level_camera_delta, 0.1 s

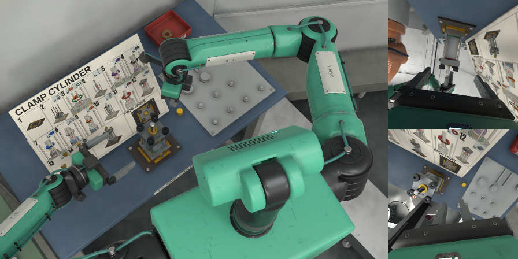R -7 1238 682, 0 100 0, 26 0 97, 31. L -167 1299 537, 72 21 66, -67 0 74, 110. Base. Camera 1436, 4 91 42, 100 -4 0

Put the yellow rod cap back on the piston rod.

R509502515500519500500 L500500500 B500500500
